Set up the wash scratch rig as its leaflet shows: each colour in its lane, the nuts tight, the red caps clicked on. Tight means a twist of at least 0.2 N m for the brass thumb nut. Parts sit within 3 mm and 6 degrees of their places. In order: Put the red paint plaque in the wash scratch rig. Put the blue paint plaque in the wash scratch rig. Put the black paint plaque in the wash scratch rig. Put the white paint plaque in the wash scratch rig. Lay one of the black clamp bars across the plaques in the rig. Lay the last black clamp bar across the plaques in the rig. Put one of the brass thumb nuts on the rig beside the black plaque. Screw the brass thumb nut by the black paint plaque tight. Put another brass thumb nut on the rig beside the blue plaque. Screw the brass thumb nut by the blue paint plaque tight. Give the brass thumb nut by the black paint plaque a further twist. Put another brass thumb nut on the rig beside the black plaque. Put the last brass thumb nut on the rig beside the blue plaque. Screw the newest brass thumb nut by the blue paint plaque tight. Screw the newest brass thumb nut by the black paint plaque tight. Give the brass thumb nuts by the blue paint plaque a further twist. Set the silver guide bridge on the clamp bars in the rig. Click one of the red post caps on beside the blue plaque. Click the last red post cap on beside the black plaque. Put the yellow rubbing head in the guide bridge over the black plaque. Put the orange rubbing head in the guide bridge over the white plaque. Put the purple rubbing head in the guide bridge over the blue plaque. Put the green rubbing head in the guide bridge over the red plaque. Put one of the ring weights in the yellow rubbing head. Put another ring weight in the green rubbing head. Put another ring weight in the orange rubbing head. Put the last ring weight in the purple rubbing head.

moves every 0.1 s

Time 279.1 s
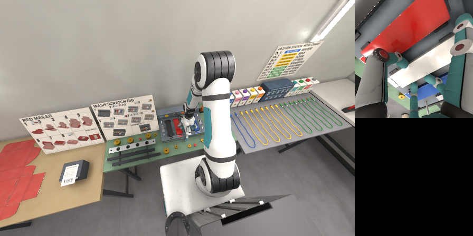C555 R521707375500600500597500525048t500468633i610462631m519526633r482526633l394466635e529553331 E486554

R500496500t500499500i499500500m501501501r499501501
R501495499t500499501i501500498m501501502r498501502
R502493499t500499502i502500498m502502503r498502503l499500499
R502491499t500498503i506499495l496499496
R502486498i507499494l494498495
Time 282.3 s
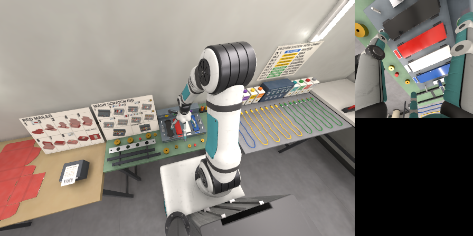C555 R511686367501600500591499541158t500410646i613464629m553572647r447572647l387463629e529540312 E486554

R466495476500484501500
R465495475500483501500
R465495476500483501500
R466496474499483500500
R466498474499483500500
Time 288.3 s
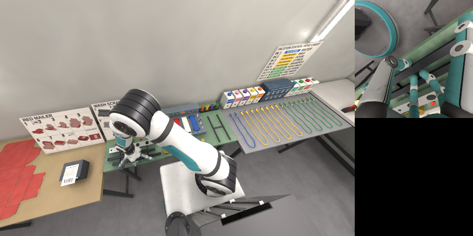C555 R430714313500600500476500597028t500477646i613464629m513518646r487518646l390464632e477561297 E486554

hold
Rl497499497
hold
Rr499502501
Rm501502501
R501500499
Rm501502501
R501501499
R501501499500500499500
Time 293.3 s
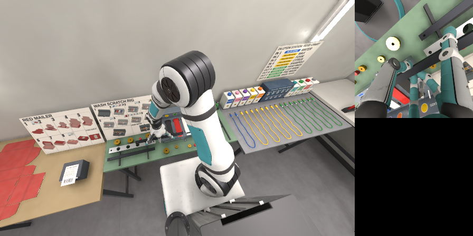C555 R472693346500600499476501597016t500483646i595469643m508512645r491512645l405469643e508543307 E486554

R532497522
R532499522
R533501520t500523485m499482490r501482490
R534501517
R534501514
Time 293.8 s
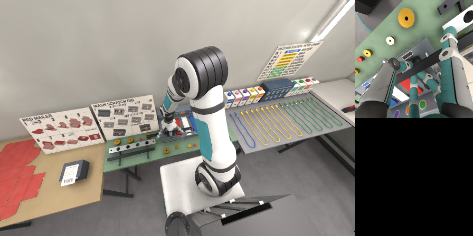C555 R489693357500600499476501597015t500483646i595469643m508512645r491512645l405469643e516543312 E486554

R535501511
R536502509m500482491r500482491
R538503508500500500500
R537503507
R532501506
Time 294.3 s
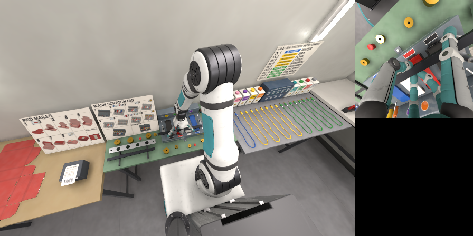C555 R508695362499600499476501597015t500482646i595469643m508512645r491512645l405469643e524543316 E486554

R525500505
R518500504
R512500503
R506499501m501482492r499482492
hold
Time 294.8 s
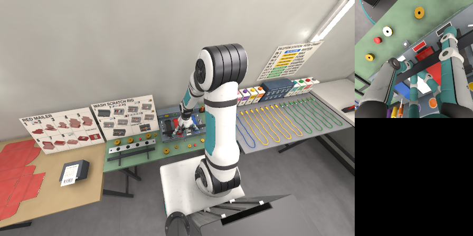C555 R515695364500600499476501597016t500482646i595469643m509512645r491512645l405469643e528543318 E486554

hold
R500500499
R500501500
R499502500501499499500
R499502499
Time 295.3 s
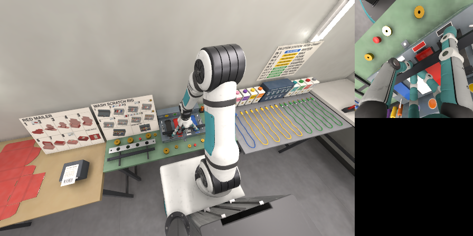C555 R514696364501600500475500597016t500482646i595469643m509512645r491512646l405469643e527543318 E486554

R499502499
hold
R501500500
Rt500524484m502482491r498482491
hold
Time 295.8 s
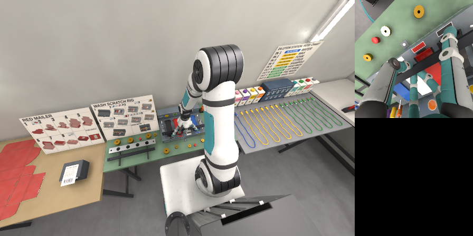C555 R514697364501600500475500597016t500482646i595469643m509512645r491512646l405469643e527544319 E486554

hold
hold
R501499499
R501500498
R501501498
R501501499
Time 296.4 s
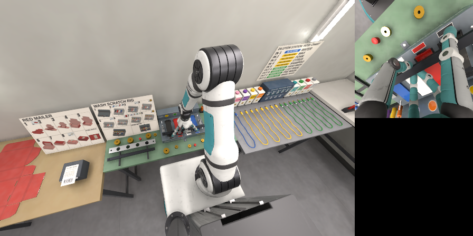C555 R514698364501600500475500597016t500482646i595469643m509512645r491512645l405469643e527544319 E486554

hold
R501500500m503482492r497482492
hold
R502500499
R502501499
R501499499
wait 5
R502499500
hold
R502500500m503482492r496483493
hold
hold
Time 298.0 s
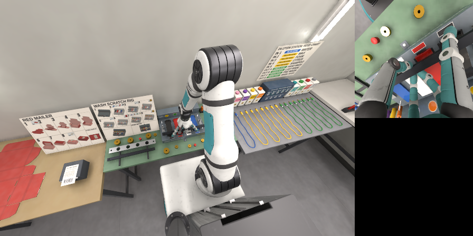C555 R514698364501600500475500597016t500482646i595469643m509512645r491512645l405469643e527544320 E486554

hold
R501500499
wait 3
R501500499
hold
R501500499
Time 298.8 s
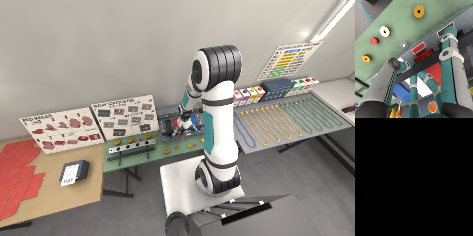C555 R514699364501600500475500597016t500482646i596469643m509512645r490512646l405469643e526545320 E486554

R501500499
R501501499
hold
R501500500
R501500500
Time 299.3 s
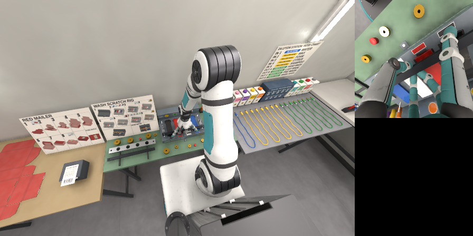C555 R514699364501600500475500597016t500482646i596469643m509512645r490512646l405469643e526545321 E486554

R501501499t500525483m504482492r496483493
hold
R501500499
R501500500
R501500500
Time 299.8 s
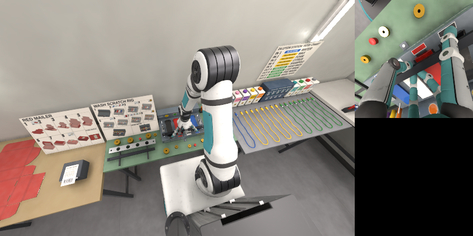C555 R514700364501600500475500597017t500483646i596469643m510512646r490512646l405469643e526546321 E486554

R501500499
R502500499
R502500499
R501500500
R501501500
